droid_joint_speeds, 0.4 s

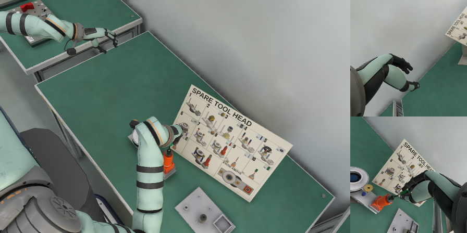R joints 22 23 -28 121 51 -120 82, 424 -139 263, 0 0 -100, 100 0 0, 6, tips 13 29 105, 20 47 106, 5 48 105. L joints 16 73 -29 119 38 -38 63, 478 288 321, 40 -20 -89, -88 19 -43, 34, tips 13 -16 105, 20 -62 106, 5 -62 105. Torso joints 430. Base. Camera 88 -429 1080, 42 36 -83, 75 -65 10

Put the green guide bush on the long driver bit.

[-0.04, 0.02, -0.05, -0.03, -0.09, 0.12, -0.03, 1.00, 0.000, 0.000, 0.000, 0.000, 0.000, 0.000, 0.000, 0.000, 0.000, 0.00, 0.00, 0.00, 0.00, 0.00, 0.00, 0.00, 0.58, 0.000, 0.000, 0.000, 0.000, 0.000, 0.000, 0.000, 0.000, 0.000, 0.000, 0.000, 0.000, 0.000]
